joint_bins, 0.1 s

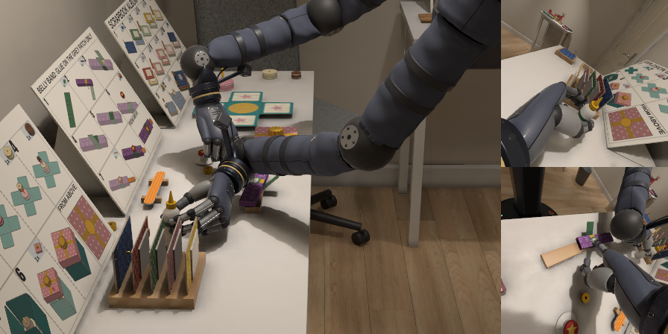R joints 51 22 -62 60 83 -81 -94, 533 -129 22, 7 -12 -99, -51 85 -14, 1, tips 33 78 95, 28 148 92, 5 40 64, -10 37 59, -22 38 54. L joints 32 -2 -57 50 137 103 11, 593 180 55, 85 43 -31, 45 -89 0, 26, tips 14 -26 125, 23 -66 125, 6 -67 126, -10 -42 58, -22 -42 52. Torso joints 763. Camera 341 1471 740, 8 -91 -41, -100 -7 -3

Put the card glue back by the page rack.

128 128 128 128 128 128 128 2 128 128 128 128 128 128 128 128 128 128 128 128 128 128 128 128 128 128 128 128 128 128 79 128 129 128 128 127 128 128 127 128 128 128 128 128 128 128 128
